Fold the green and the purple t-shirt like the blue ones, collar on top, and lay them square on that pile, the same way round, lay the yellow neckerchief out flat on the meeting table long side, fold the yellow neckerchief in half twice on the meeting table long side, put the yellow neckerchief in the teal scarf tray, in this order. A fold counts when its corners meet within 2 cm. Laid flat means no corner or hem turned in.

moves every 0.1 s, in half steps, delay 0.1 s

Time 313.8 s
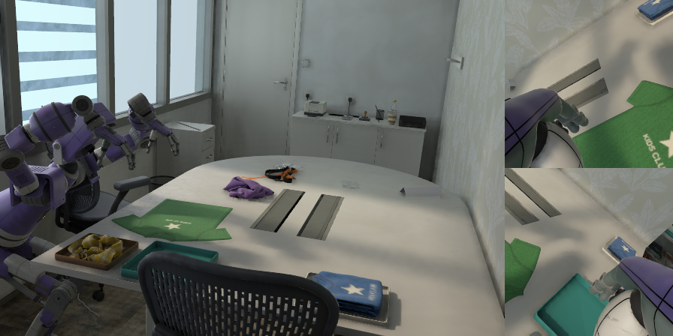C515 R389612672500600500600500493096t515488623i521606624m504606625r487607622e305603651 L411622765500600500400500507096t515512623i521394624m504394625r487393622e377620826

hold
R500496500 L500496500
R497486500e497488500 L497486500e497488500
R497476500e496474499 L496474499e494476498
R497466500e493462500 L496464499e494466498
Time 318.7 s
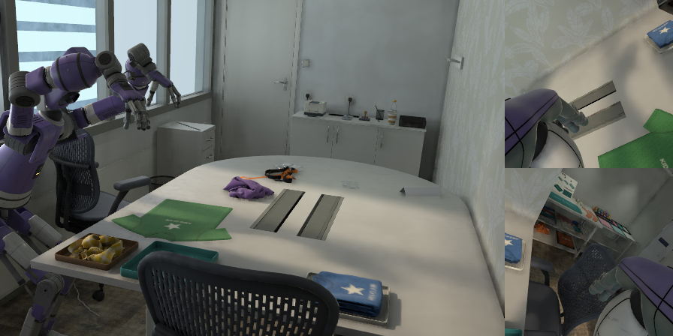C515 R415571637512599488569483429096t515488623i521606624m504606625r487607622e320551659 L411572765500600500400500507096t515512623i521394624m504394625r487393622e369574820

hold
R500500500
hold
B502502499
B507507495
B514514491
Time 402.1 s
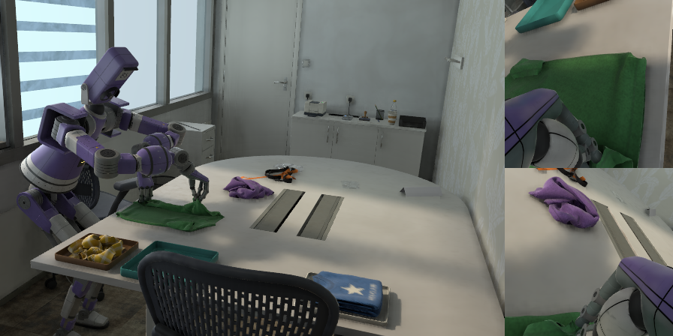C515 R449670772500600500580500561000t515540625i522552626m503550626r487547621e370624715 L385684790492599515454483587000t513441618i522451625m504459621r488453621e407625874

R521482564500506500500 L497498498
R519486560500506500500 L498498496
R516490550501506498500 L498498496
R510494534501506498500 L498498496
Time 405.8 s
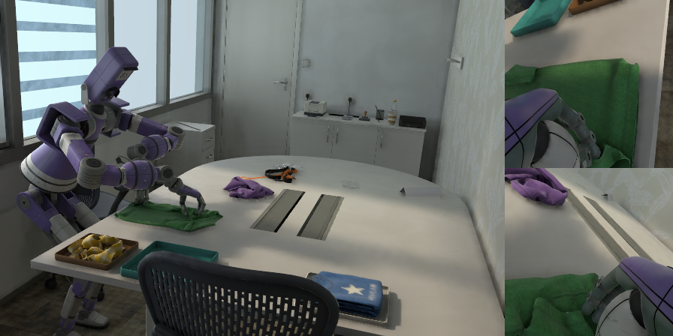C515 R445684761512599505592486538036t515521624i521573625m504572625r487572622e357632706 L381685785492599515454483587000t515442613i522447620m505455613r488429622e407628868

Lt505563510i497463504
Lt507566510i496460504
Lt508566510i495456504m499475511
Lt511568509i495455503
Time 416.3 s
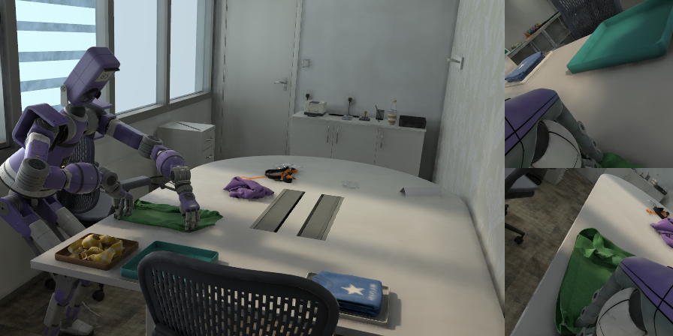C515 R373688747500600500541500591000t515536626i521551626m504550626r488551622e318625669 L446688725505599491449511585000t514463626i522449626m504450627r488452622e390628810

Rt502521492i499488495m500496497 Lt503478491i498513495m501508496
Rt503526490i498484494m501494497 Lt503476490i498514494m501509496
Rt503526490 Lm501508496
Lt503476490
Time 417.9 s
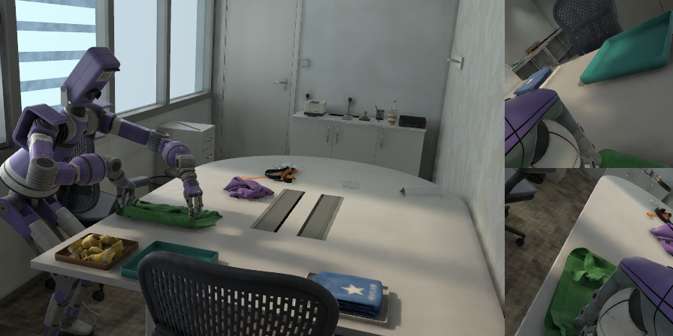C515 R374678755498600496541504591000t514539625i523550626m504550625r488547622e326625672 L448676736508598484456518588000t513458624i519453625m504451626r488453621e395625828

R505504531493500503500 L506504533489504495500
R507508532493500503500 L507508535487504494500
R507514532493500503500 L506516533486504495500
R506520533493500503500 L504524532486504495500
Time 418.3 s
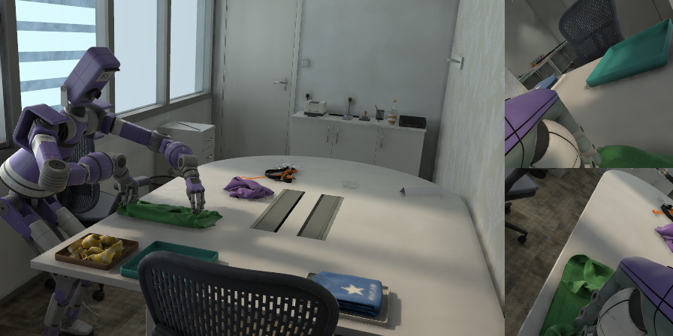C515 R375679762496600492541509591000t514539625i523550626m504550625r488547622e335628677 L450676744511596476460526588000t513458624i519453625m504451626r488453621e394628838

R504522532493500503500 L503528527487504494500
R502520526 L504526522489504495500
R501514516497500500500 L504518515
L501508506
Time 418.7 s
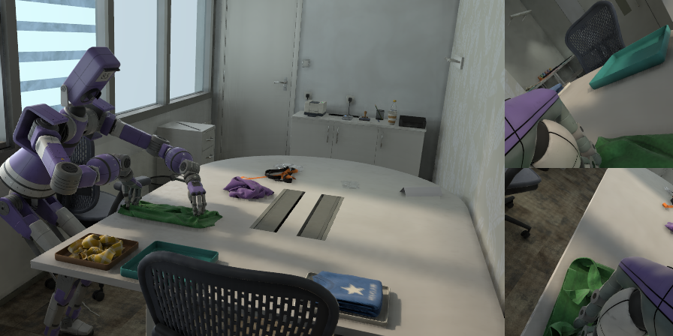C515 R376683768494599488541513590000t514539625i523550626m504550625r488547622e342632683 L450681749514594467464535586000t513459624i519453624m504451626r488453621e391635844

hold
L500502500498500499500
hold
L500500500500500500500
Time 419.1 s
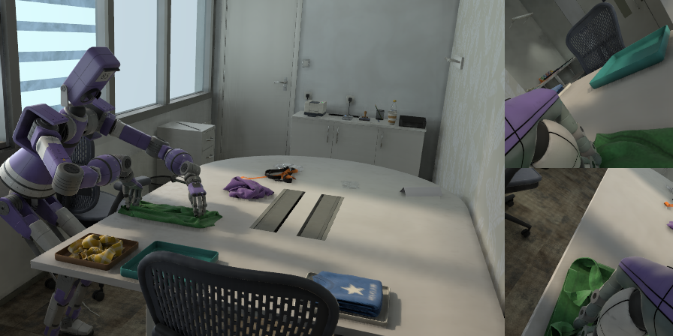C515 R376684769495599487541514590000t514539625i523550626m504550625r488547622e343632684 L451682750514593465465537586000t513459624i519453624m504451626r488453621e391637844

hold
L499500502
L501502506
R502500501 L502502511
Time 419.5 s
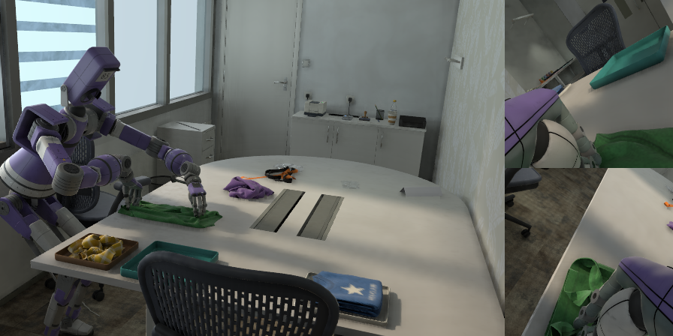C515 R376684769495599487541514590000t514539625i523550626m504550625r488547622e343632684 L451682750514593465465537586000t513459624i519453624m504451626r488453621e391637845

L503500517498500499500
R500502503 L504500522496500499500
R499502504 L504502525496500499500
R499502504 L504504522
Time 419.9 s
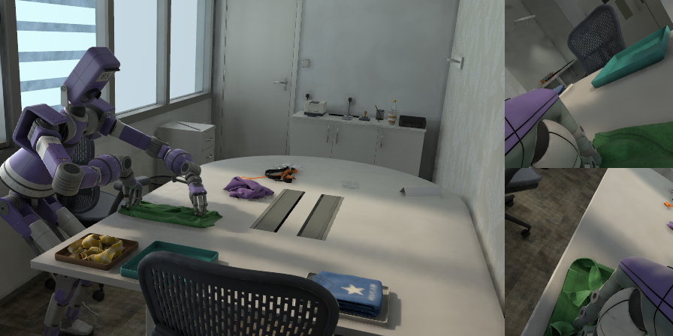C515 R376684769495599487541514590000t514539625i523550626m504550625r488547622e343632684 L451683754515592464465539585000t513459624i519453624m504451626r488453621e390638847

R499502502 L504500518498500499500
R499502502 L502500514498500499500
L501500508
hold
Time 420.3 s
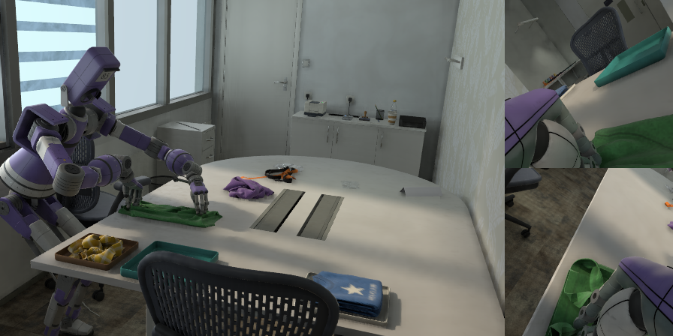C515 R376685770494599487541514590000t514539625i523550626m504550625r488547622e343633684 L452683758515592463465540585000t513459624i519453624m504451626r488453621e388639850

hold
hold
Rt503521492i497489496m501496498r500502500 Lt504482493i500510496m501506497r500498501
Rt502508496i498500499m500505499r499509501 Lt503496497i501498500m500496499r499490501
Rt502492499i498514500m500514500r500516501 Lt502511500i502484501m500483501r500483501
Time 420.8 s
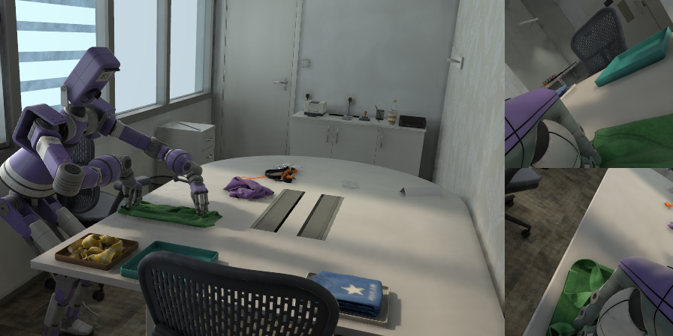C515 R376685770495599487541514590000t514538625i523550625m504550625r488549622e343633685 L452683758515591463465540585000t513459624i519453624m504450626r488452622e388639850

Rt502487499i499518501m500514500r500520501 Lt503516501i501480502m500486500r500480501
Rt502484500i499520499m500513500r501512499 Lt503516501i501482501m500486499r501488499
Rt500492500i499509499m500507500r500506499 Lt501508500i501491499m500494498
Lt500502500i501497499m500497499r500499499
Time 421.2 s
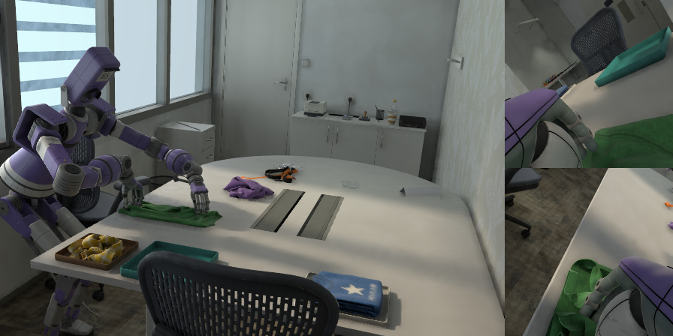C515 R376685770495599487541514590024t515527624i521567626m504565625r488568622e343633685 L452683758515591463465540585023t515473625i520434626m504434626r488432622e388639850

Ri500499500
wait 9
L499502502
hold
L500500500
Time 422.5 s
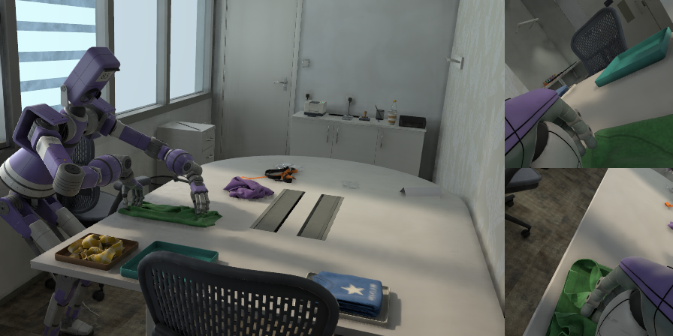C515 R376685770495599487541514590029t515525624i521569625m504568625r487569622e343633685 L452683758515591463465540585028t515475625i521432625m504431625r488431621e388639851

hold
R500498500 L500496500
R501480498500502500500e507484497 L499480502502500501500e509478509
R502458497500504500500 L498462503506500502500
R500444493500506500500 L497448508509500504500
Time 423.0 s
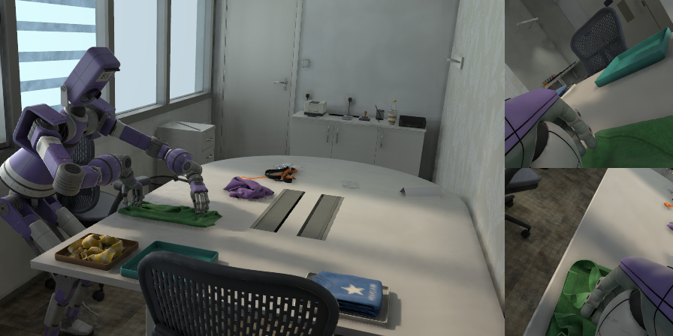C515 R376684770494599487541514590029t515525624i521569625m504568625r487569622e344631684 L452682758515592463465540585028t515475625i521432625m504431625r488431621e389637851

R500444490500508500500 L495444511511500505500
R502458487500510500500 L493454517513498506500
R504472483500512500500 L488466521513498506500
R503480478499514502500 L483472527513496506500
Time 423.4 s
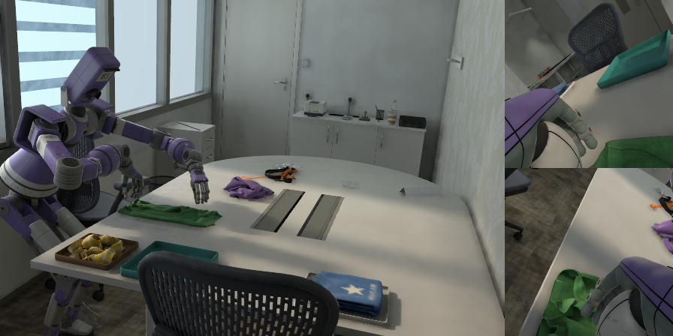C515 R376672768494599488546514588029t515525624i521569625m504568625r487569622e344626682 L451671761513594469464533587028t515475625i521432625m504431625r488431621e392628855

R504484471499514502500 L479472534511496505500
R503486465500514500500 L473474542513498506500
R501488461500514500500 L466478547513498506500
R501488457500514500500 L464480555513496506500
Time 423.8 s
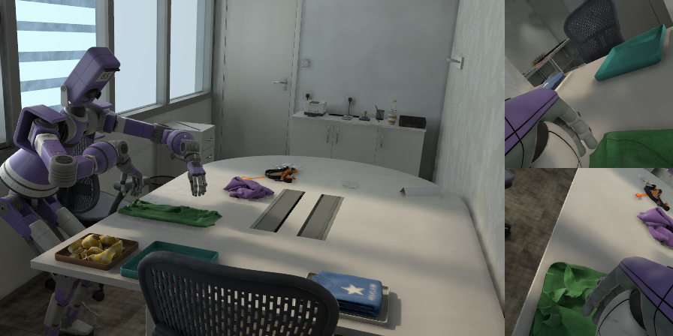C515 R377668762492599488556514582029t515525624i521569625m504568625r487569622e340623678 L446665769509598480460522589028t515475625i521432625m504431625r488431621e392622862

R501488454500514500500 L459484562513498506500e482470553
R500490448500514500500 L454486568513498506500
R499492443500514500500e449476471 L451488573513496506500
R498496437500514500500 L446490580513496506500
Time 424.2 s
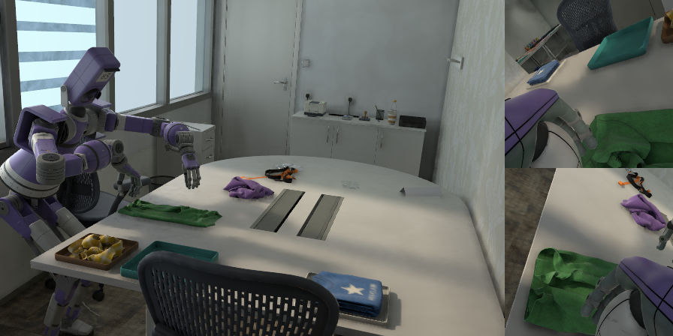C515 R377666753491599489563514576029t515525624i521569625m504568625r487569622e331620672 L438661781506599488458513590028t515475625i521432625m504431625r488431621e387616874

R497498434500514500500 L444492583511498508500
R499500443499512502500 L450496575510498507500
R500500458499510502500 L461500558508498506500
R501500474 L479502534
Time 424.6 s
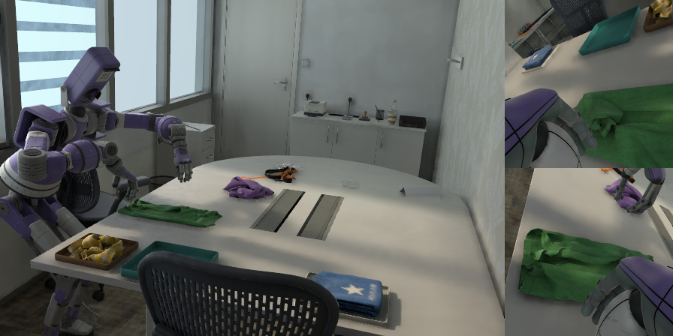C515 R376665739490599490571514569029t515525624i521569625m504568625r487569622e319616667 L427659799502600497455504589028t515475625i521432625m504431625r488431621e378612888

hold
L500500500502502501500
hold
hold
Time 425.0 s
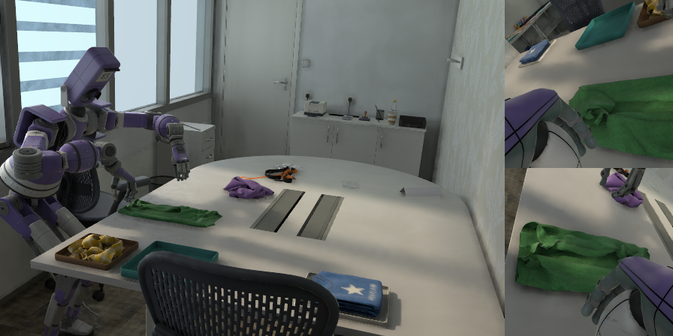C515 R376665735489599490573514567029t515525624i521569625m504568625r487569622e316615666 L423659805500600500454500589028t515475625i521432625m504431625r488431621e375612891

R497502508500502500500t500499500m500501500r500501500 L482504497502498501500t500501500i500499500m500499500r500499500
R494502515499504502500 L463508493505498503500
R492504526498506503500 L445512491507496505500
R490508532498506503500 L435516488509496504500
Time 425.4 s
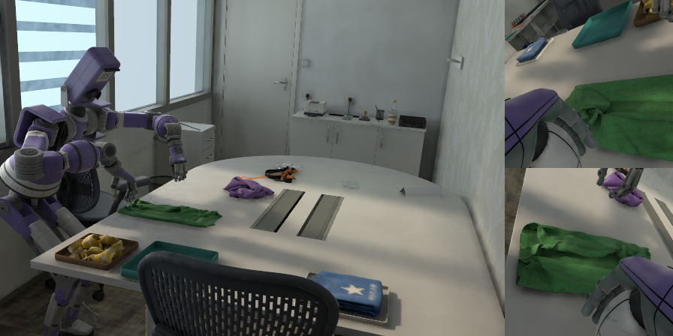C515 R376665737489599490574515566030t515524624i521569625m504569625r487570622e317616667 L419660804499600502454498589029t515475625i521431625m504431625r488430621e375612891

R489512536498508503500 L430520488511496505500
R489512539496508502500 L432520486508496506500e505500493
R492516543496508502500 L431522483508496506500
R492518546498508503500 L432526481510496507500
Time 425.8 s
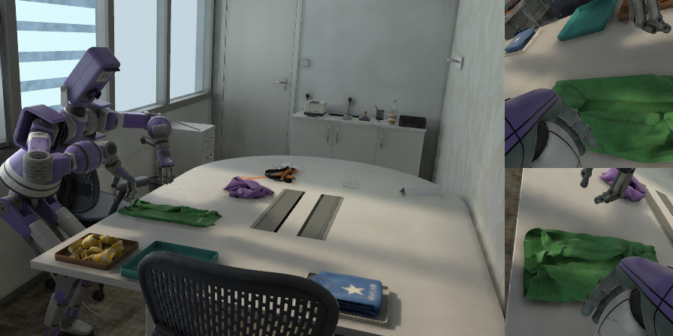C515 R374667744486598489577518561031t515524624i521569625m504569625r487570622e324619669 L404664802495600509451490587030t515475625i521431625m504430625r488430621e375613891

R492520546499508502500 L435530481508496506500
R491522547500510500500e544522528 L435532481507494505500
R490526549501512498500 L438534483503492502500
R490530552502512497500 L445536481500492500500
